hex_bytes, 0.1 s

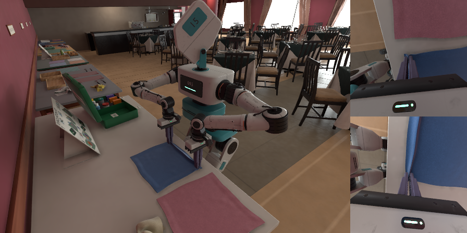R -56 685 946, 0 100 0, -83 -1 -56, 6. L 93 685 731, 0 100 0, -83 0 -56, 5. Base. Camera 1500, -2 48 88, 100 3 0

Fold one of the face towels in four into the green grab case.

800800800800800800F23800800800800800800FFF800800800
